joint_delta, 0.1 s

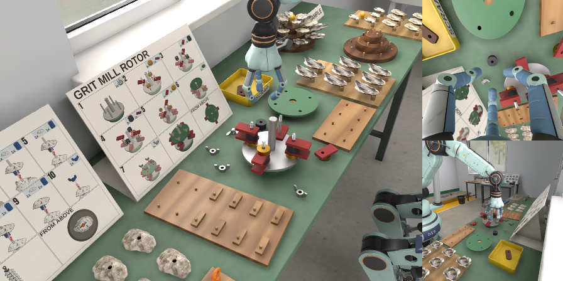R joints -11 27 86 -2 56 -113, 519 105 859, -1 0 -100, -58 81 0, 46, tips 0 -31 147, 27 15 147, -27 15 147. Torso joints 155. Base. Camera 200 930 1441, 39 -66 -65, -88 -47 -6

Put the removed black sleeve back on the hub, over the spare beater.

R501527518498452499501t500500500i500500500m500500500 B500500500
